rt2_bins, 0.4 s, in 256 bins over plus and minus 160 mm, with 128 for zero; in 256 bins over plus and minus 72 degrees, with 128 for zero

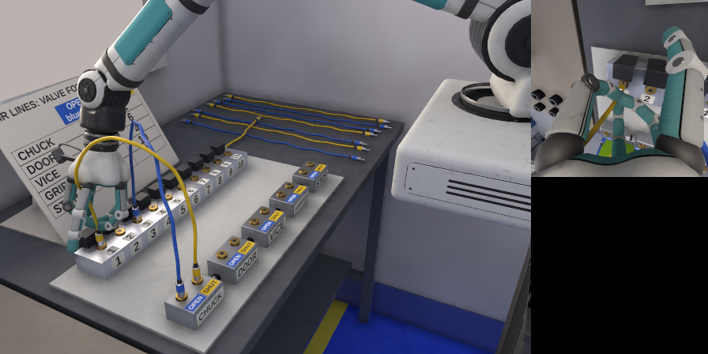R 675 266 948, -1 29 -96, -76 -62 -18, 0, tips 0 -6 132, 89 -29 145, 3 4 131, -8 8 134, -89 -29 145. Base. Camera 56 757 1442, 42 -77 -47, -88 -47 -1

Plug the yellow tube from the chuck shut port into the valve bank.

0 128 128 129 128 128 128 221 128 106 139 146 122 116 140 145 138 115 146 138 113 123 118 128 128 128
